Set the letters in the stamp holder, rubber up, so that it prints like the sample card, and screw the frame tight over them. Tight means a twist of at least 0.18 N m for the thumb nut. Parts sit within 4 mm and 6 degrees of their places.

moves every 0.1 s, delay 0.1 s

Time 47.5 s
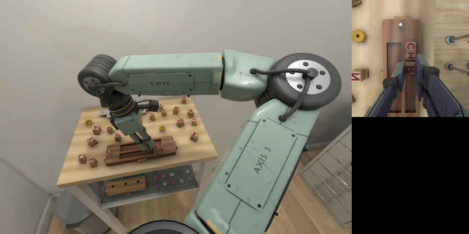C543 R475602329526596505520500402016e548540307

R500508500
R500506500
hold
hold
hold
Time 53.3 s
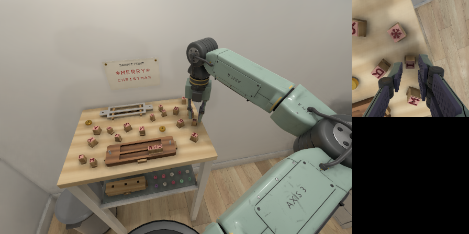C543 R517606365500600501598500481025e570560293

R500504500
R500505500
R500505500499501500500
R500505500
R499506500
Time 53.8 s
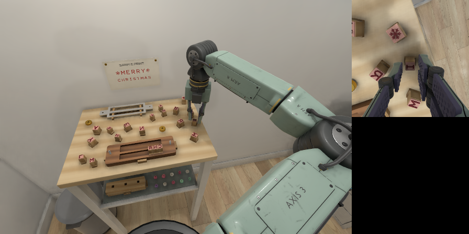C543 R517608365500600500598500481025e570561293

R499506499
R500505499
R501503500
hold
hold
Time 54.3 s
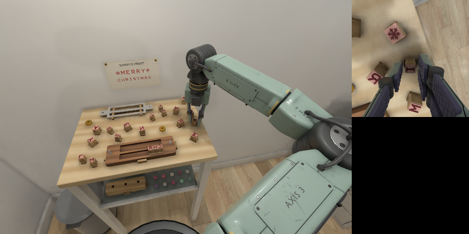C543 R517610365500600500598500481025e570562293

hold
R500500500500500500488
hold
hold
hold
hold
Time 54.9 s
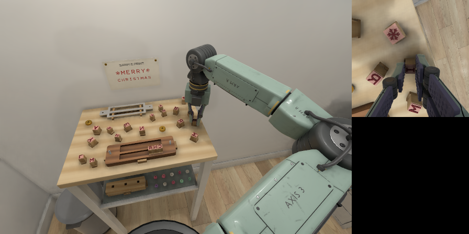C543 R517610365500600500598500481016e570562293

hold
R500500500500500500496
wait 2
R500496500
R499490500
R499483499
R498480498
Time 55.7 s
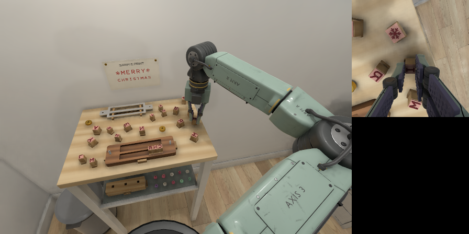C543 R517605365500600500598500481016e570560293

R494481495
R490486492500498500500
R487491490500493500500
R487496489500489501500
R487499489500486501500
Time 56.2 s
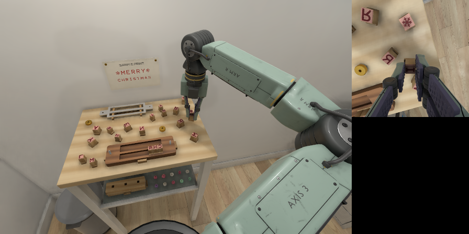C543 R512600360500600500599500490016e569557293

R488500490500484500500
R487499489499482500500e498496500
R486499489499482500500e498489497
R487499489500482501500e499492498
R488500489500483501500
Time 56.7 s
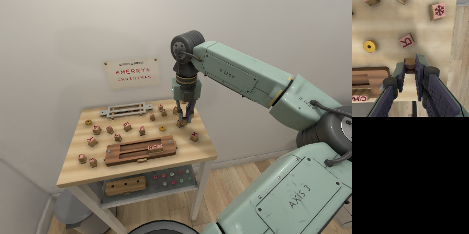C543 R505599355500600500598500522016e568554292

R488500489500483500500
R487500490500483500500
R487500490500483500500
R487500490499482500500
R487500490499483500500
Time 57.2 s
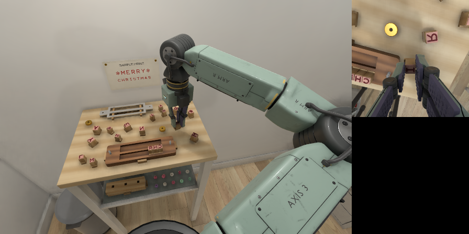C543 R498599349500600500585500552016e568556294

R487499490500483501500
R487499490500482501500e497496501
R487500490500483500500e496488499
R486500489500483500500e496491501
R487500489500483500500
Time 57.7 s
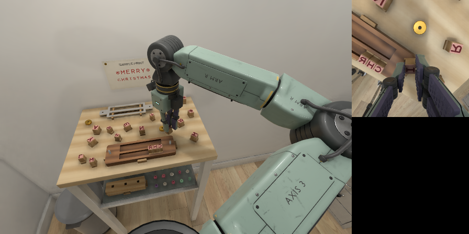C543 R491599343500600500564500577016e566553295

R487500488500482500500
R488500489500482500500
R488500489500483500500
R488500489499483500500
R487500489499483500500
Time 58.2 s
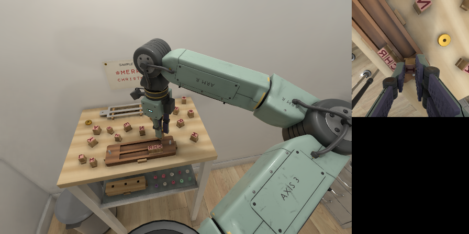C543 R484599337500600500535500594016e564555299

R487499490500483501500
R487499490500482501500
R487500490500482500500
R487500491500483500500e493494505
R488500490500483500500e494486501
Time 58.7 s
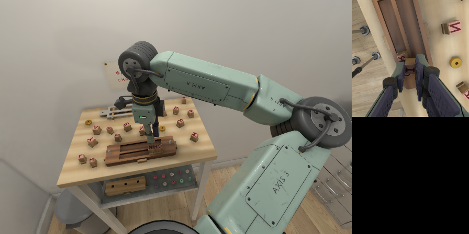C543 R477598332500600500503500600016e561556303

R489500490500484500500e494491503
R489501491500485500500e494500506
R492506494500490501500e496505506
R496510497500494500500
R499512498
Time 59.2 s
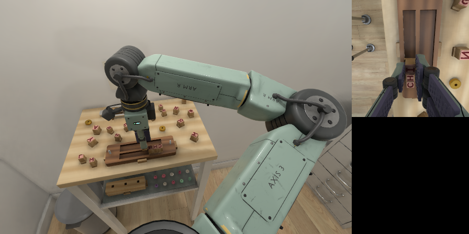C543 R472601328500600500480500598016e559555305

R500511499
R500508500
R500505500
hold
hold
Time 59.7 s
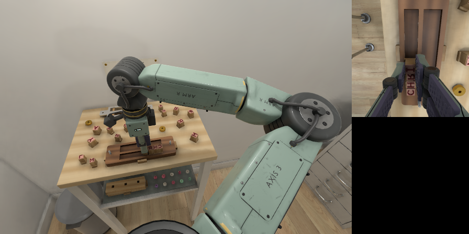C543 R472605328500600500480500598016e559557306

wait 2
R500501500
hold
R500502500
R500502500
R500502500
R500502500
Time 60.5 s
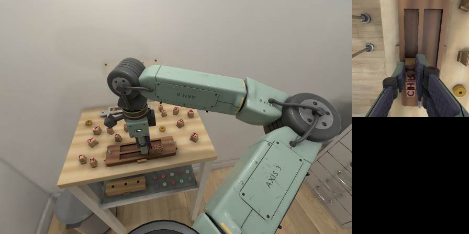C543 R472606328500600500480500598016e559557306

R500502500
R501502501
R500501500
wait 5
R499501501
hold
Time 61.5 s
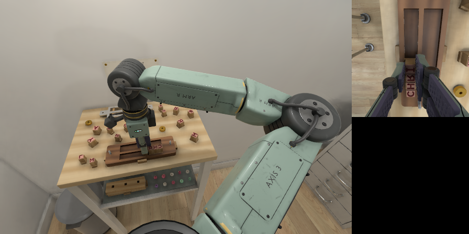C543 R472606328500600500480500598016e559557306

hold
hold
R500499500
hold
hold
hold
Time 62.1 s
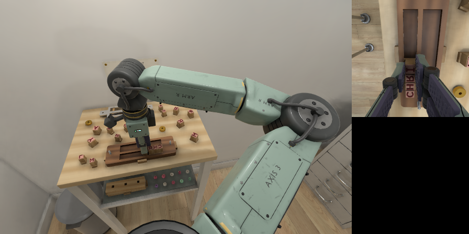C543 R472606328500600500480500598016e559557306

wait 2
R500501501
R500502501
R500502500
R499500500
hold
R500499500
hold
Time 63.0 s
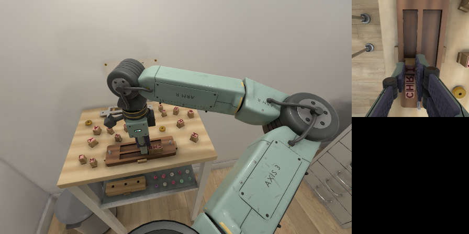C543 R472606328500600500480500598016e559557306

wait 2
R499501500
hold
R500501499
R501501500
hold
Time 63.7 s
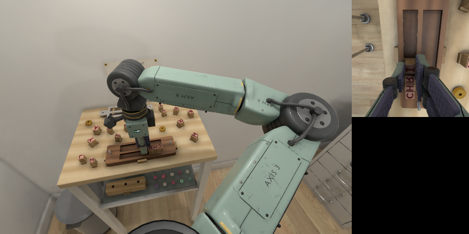C543 R472607328500600500480500598016e559558306

R502500500
R502500500
hold
R501500501
hold
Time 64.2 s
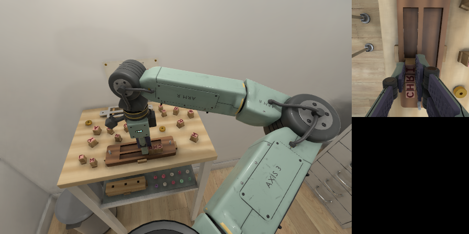C543 R472607328500600500480500598016e559558306

hold
hold
R500500500500500500514
R500500500500500500505
hold
hold
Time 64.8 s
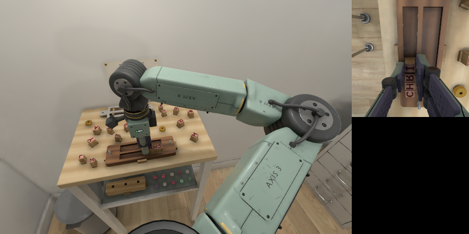C543 R473607328500600500480500598021e559558306

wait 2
R500497500
R501494501500501500500
R503493506500505500500
R504493512500509500504
R505494518501513501500
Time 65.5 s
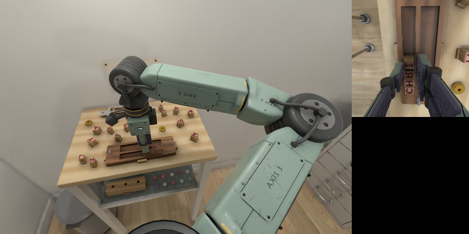C543 R473604330500600500485500599021e559556305

R506496522501516501500
R506498524501516500497
R505498524501516500500
R505498523501516500500
R506499524501517500500
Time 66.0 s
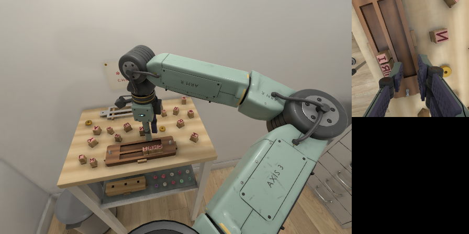C543 R477602343499600501517499598022e558554305

R506499523501517500500
R507500523501517500500
R506500523500516500500
R505501524500517501505
R505501523501517501500
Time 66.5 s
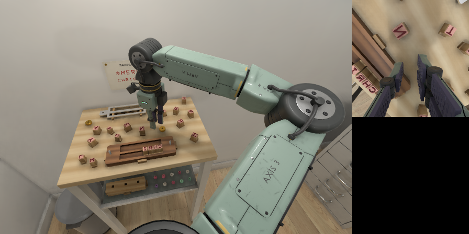C543 R480602355499600501544499590022e556552307

R506500523501516500500
R505499523500516500500
R505500524500517500497
R505500524500517500500
R505499524501517500500
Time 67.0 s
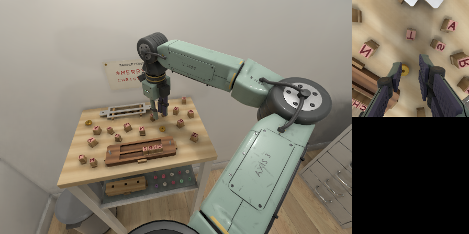C543 R483602368499600501570499571024e552550310

R505500523501516500500
R505501523501516500500
R504504518500512500500
R503506513500508500500
R502507506501504500504
